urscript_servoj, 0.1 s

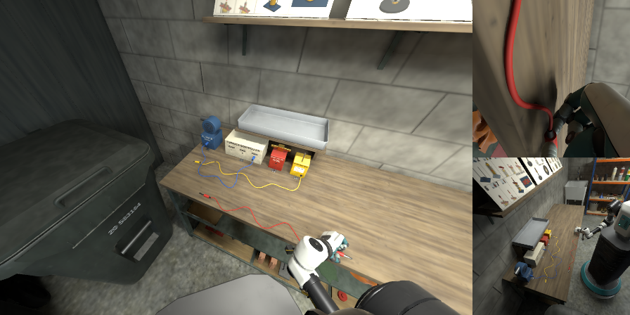R joints -29 18 111 -44 -87 38, 171 -465 4, -50 -59 -63, 76 -65 0, 2, tips 18 34 106, 19 58 108, 6 43 64, -10 41 57, -22 41 52. Torso joints 330. Base. Camera 94 -26 676, 71 -20 -68, -27 -96 1
servoj([-0.5140, 0.3128, 1.9450, -0.7724, -1.5129, 0.6558])
rq_move(249)
set_thumb([0.018, 0.034, 0.106])
set_index([0.019, 0.058, 0.108])
set_middle([0.006, 0.043, 0.064])
set_ring([-0.010, 0.041, 0.057])
set_little([-0.022, 0.041, 0.052])
set_torso([0.330])
set_base([0.000, 0.000, 0.0000])

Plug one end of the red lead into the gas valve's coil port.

servoj([-0.5180, 0.3257, 1.9782, -0.7605, -1.5382, 0.6397])
rq_move(255)
set_thumb([0.018, 0.037, 0.104])
set_index([0.019, 0.053, 0.105])
set_middle([0.006, 0.044, 0.062])
set_little([-0.022, 0.041, 0.051])
set_base([0.000, 0.000, -0.0002])
